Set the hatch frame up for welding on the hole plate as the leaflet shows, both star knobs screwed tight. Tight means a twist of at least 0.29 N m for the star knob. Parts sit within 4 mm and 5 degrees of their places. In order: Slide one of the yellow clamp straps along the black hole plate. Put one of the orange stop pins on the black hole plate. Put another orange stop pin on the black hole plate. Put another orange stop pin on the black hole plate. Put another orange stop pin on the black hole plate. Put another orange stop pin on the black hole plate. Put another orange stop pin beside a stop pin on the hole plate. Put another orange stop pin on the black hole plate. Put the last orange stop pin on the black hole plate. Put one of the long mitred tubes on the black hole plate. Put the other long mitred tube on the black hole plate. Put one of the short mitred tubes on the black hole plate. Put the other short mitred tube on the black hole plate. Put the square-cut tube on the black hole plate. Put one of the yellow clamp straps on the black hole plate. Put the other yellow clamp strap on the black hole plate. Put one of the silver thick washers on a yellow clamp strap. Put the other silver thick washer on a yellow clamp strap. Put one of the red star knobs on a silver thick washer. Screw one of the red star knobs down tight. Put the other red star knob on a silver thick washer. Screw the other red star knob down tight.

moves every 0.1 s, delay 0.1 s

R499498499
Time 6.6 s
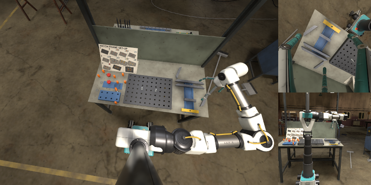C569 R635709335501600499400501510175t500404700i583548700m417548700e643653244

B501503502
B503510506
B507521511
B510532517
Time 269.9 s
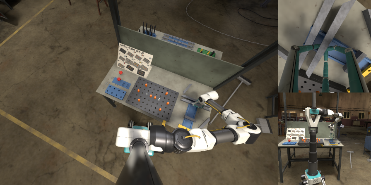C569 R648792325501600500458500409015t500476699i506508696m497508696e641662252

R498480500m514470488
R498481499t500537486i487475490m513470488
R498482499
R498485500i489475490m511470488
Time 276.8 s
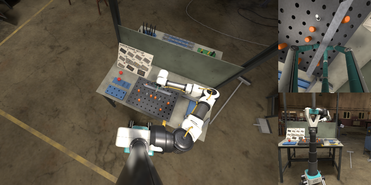C569 R546775365498600500544501590014t500474698i507505696m497506697e612676308

hold
hold
R499497499
hold
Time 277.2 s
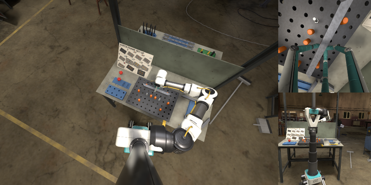C569 R545776366498600500545501589014t500474698i507505696m497506697e611677309

hold
R500503499501500500500e502500499
R501510499502501500500
R501517498
R501521498502502500500
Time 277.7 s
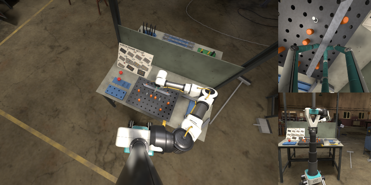C569 R545777366498600501546500589014t500474698i507505696m497506697e612676309

R500522499
R500522498
R500518499
R500514499
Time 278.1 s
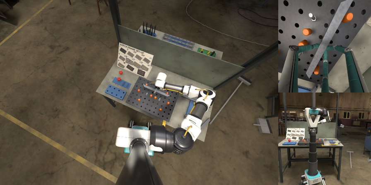C569 R546786366498600502547499588014t500474698i507505696m497506697e611681308

R499507499
hold
hold
hold
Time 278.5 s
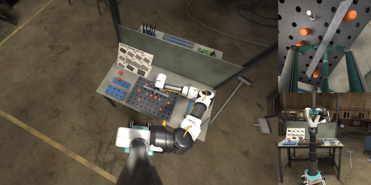C569 R546788366498600502547499588014t500474698i507505696m497506697e610683308

R499498499
R499498500
R499498501
R500499502
R500500502e499497501
hold
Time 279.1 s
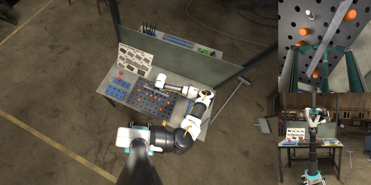C569 R546789367498600502547499588014t500474698i507505696m497506697e610683308

R499499500
R498499499
R499499499
R499500499
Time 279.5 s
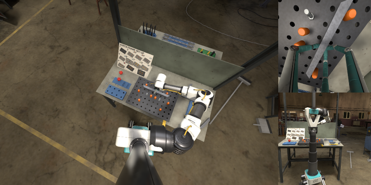C569 R546790367498600502547499588014t500474698i507505696m497506697e609683308

R499500499
hold
hold
hold
hold
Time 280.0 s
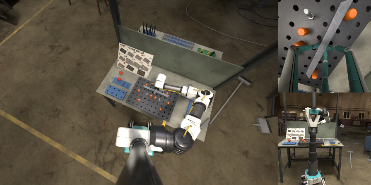C569 R546791367498600502547499588014t500474698i507505696m497506697e609683308

hold
R499500499t500521493i493491496m506490496
Rt500499500i500500501m500500501
Ri501500500m499500500
Rt500498500i502500500m498500500
Rt500499500i502500499m498500499
Rt500498500i503500500m497500500
Rt500491500i515507501m484506501
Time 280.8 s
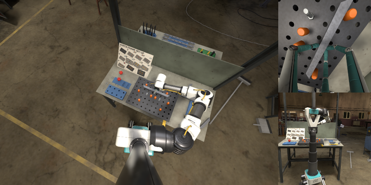C569 R546791367498600502547499588020t500471698i509507696m496508697e609683309

Rt500486501i524511503m471511502
Rt500490501i519510502
R499498499t500498500i509504501m488505501
Rt500503500
